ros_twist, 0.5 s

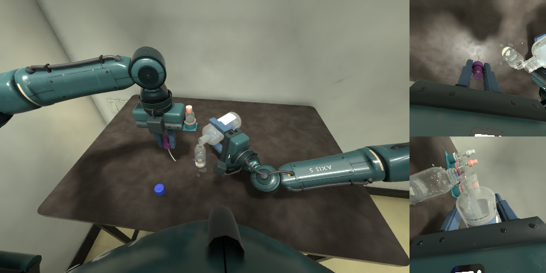R 476 15 101, 77 64 -1, 5 -5 100, 64. L 405 139 111, 0 0 -100, -1 -100 0, 22. Base. Head 5 45. Camera 110 7 442, 70 6 -71, 9 -100 0

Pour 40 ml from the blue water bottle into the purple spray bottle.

right_twist: {linear: {x: 0.000, y: 0.000, z: 0.001}, angular: {x: -0.02, y: 0.00, z: 0.00}}
right_gripper: {position: 0.054}
left_twist: {linear: {x: 0.000, y: 0.000, z: 0.000}, angular: {x: 0.00, y: 0.00, z: 0.00}}
left_gripper: {position: 0.000}
cmd_vel: {linear: {x: 0.000, y: 0.000}, angular: {z: 0.000}}
head: {pan: 0.00, tilt: 0.00}
